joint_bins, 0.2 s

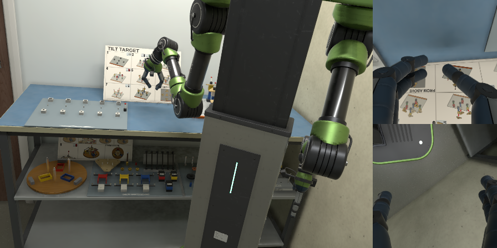R joints 0 -47 123 0 -104 0, 129 -220 758, 21 0 -98, 98 0 21, 126, tips 0 -75 146, 12 74 147, -12 74 147. L joints 44 8 119 -27 -95 -121, 398 565 985, 27 3 -96, -29 96 -5, 21, tips 0 20 145, 12 -19 147, -12 -19 147. Torso joints 653. Base. Camera -1010 -96 1509, 86 28 -42, 36 -93 12

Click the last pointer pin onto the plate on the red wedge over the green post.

128 128 128 128 128 128 255 128 128 128 128 128 128 128 128 128 143 134 112 119 124 123 43 128 128 128 128 128 128 128 128 128 128 128 128 128
